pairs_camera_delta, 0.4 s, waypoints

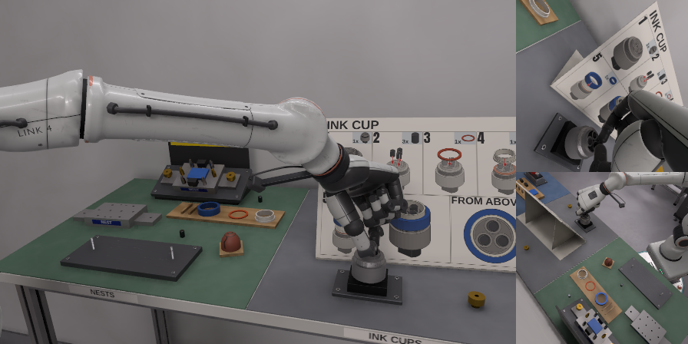R 210 135 750, 43 90 10, 46 -32 83, 0, tips 25 51 155, 27 77 157, 9 64 89, -14 61 79, -31 60 72. Camera 1350, -6 -94 -33

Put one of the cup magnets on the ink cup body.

position x=-1 y=+5 z=+2 rotation rx=+0.2 ry=-0.4 rz=+0.1 thumb thumb_x=+1 thumb_y=+5 thumb_z=-2 index index_x=+1 index_y=-6 index_z=-3 middle middle_x=+0 middle_y=-1 middle_z=+0 ring ring_x=-1 ring_y=+0 ring_z=+0 little little_x=+1 little_y=+0 little_z=+0
